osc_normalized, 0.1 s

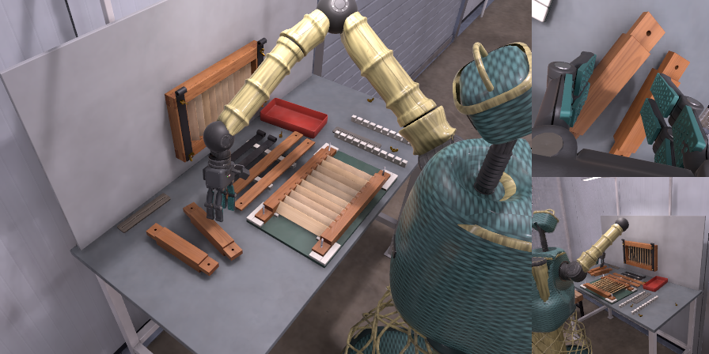R 692 -98 115, -3 29 -96, 26 92 28, 60. Base. Camera 403 790 1127, 12 -71 -69, -99 -17 0

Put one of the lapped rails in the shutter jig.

[0.122, 0.093, -0.009, -0.082, 0.009, -0.055, -0.08, 0.000, 0.000, 0.000]
